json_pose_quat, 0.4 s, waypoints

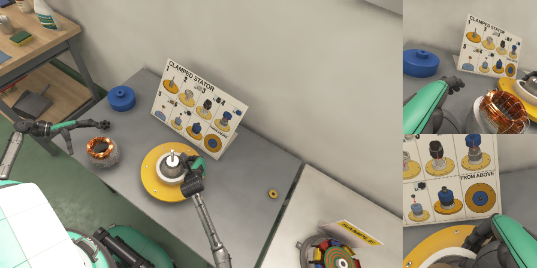R 538 -31 72, 12 67 -73, 92 -35 -17, 8, tips 16 31 124, 22 54 125, 5 55 126, -13 52 121, -28 50 109. L 365 358 91, 3 -86 -51, -100 0 -6, 96, tips 15 29 113, 21 -122 114, 4 -123 115, -13 -124 111, -29 -119 90. Base. Camera 202 -225 932, 48 21 -85, 54 -84 10
{"right": {"position": [0.538, -0.031, 0.072], "rotation": [0.267, -0.782, -0.504, -0.251], "gripper": 0.008, "thumb": [0.016, 0.031, 0.124], "index": [0.022, 0.054, 0.125], "middle": [0.005, 0.055, 0.126], "ring": [-0.013, 0.052, 0.121], "little": [-0.028, 0.050, 0.109]}, "left": {"position": [0.365, 0.358, 0.091], "rotation": [0.332, 0.604, -0.624, 0.369], "gripper": 0.096, "thumb": [0.015, 0.029, 0.113], "index": [0.021, -0.122, 0.114], "middle": [0.004, -0.123, 0.115], "ring": [-0.013, -0.124, 0.111], "little": [-0.029, -0.119, 0.090]}, "base": [0.000, 0.000, 0.000]}

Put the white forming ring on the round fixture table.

{"right": {"position": [0.536, -0.031, 0.073], "gripper": 0.011, "thumb": [0.016, 0.029, 0.124], "index": [0.022, 0.055, 0.125], "middle": [0.005, 0.056, 0.126], "ring": [-0.013, 0.053, 0.121], "little": [-0.028, 0.052, 0.109]}, "left": {"position": [0.365, 0.359, 0.091], "index": [0.021, -0.122, 0.113], "middle": [0.004, -0.123, 0.114], "ring": [-0.012, -0.123, 0.110], "little": [-0.029, -0.119, 0.091]}}
